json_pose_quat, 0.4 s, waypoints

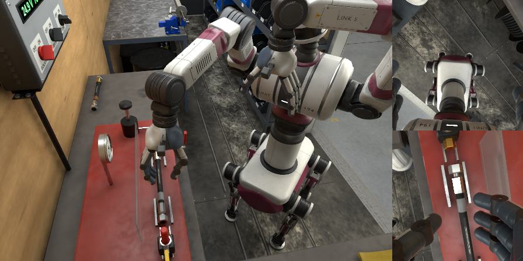R 751 -145 193, 28 12 -95, 63 -77 9, 37, tips 0 -28 145, 23 26 147, 0 27 147, -23 26 147. L 460 0 333, 0 0 -100, 0 -100 0, 126, tips 0 76 145, 23 -74 147, 0 -74 147, -23 -74 147. Camera 1071 182 751, -61 -43 -67, -57 82 0
{"right": {"position": [0.751, -0.145, 0.193], "rotation": [0.006, -0.928, -0.338, -0.155], "gripper": 0.037, "thumb": [0.000, -0.028, 0.145], "index": [0.023, 0.026, 0.147], "middle": [0.000, 0.027, 0.147], "ring": [-0.023, 0.026, 0.147]}, "left": {"position": [0.460, 0.000, 0.333], "rotation": [0.000, 1.000, 0.000, 0.000], "gripper": 0.126, "thumb": [0.000, 0.076, 0.145], "index": [0.023, -0.074, 0.147], "middle": [0.000, -0.074, 0.147], "ring": [-0.023, -0.074, 0.147]}}

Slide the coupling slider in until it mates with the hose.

{"right": {"position": [0.802, -0.093, 0.204], "rotation": [0.078, -0.903, -0.268, -0.327], "gripper": 0.042, "thumb": [0.000, -0.030, 0.145], "index": [0.023, 0.028, 0.147], "middle": [0.000, 0.029, 0.147], "ring": [-0.023, 0.028, 0.147]}}
